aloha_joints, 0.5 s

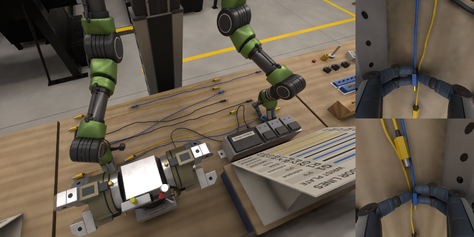R joints 23 11 66 -11 -103 -23, 462 -390 3, 21 0 -98, 98 1 21, 6, tips 0 -13 129, 12 9 130, -12 11 130. L joints 15 9 69 -6 -104 -14, 472 329 1, 22 1 -97, -97 -2 -22, 6, tips 0 12 128, 12 -11 131, -12 -11 131. Torso joints 818. Base. Camera 756 -206 691, -52 18 -84, 35 94 -1
[0.259, 0.158, 1.198, -0.112, -1.814, -0.239, 0.05, 0.000, 0.012, 0.128, 0.012, -0.011, 0.131, -0.012, -0.011, 0.131, 0.397, 0.196, 1.152, -0.193, -1.790, -0.407, 0.04, 0.000, -0.013, 0.129, 0.012, 0.009, 0.130, -0.012, 0.011, 0.130, 0.818, 0.000, 0.000, 0.000]

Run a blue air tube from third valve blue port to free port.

[0.258, 0.134, 1.275, -0.113, -1.865, -0.245, 0.00, 0.000, 0.009, 0.127, 0.012, -0.006, 0.129, -0.012, -0.008, 0.129, 0.398, 0.170, 1.235, -0.196, -1.844, -0.421, 0.00, 0.000, -0.009, 0.128, 0.012, 0.006, 0.129, -0.012, 0.008, 0.129, 0.818, 0.000, 0.000, 0.000]
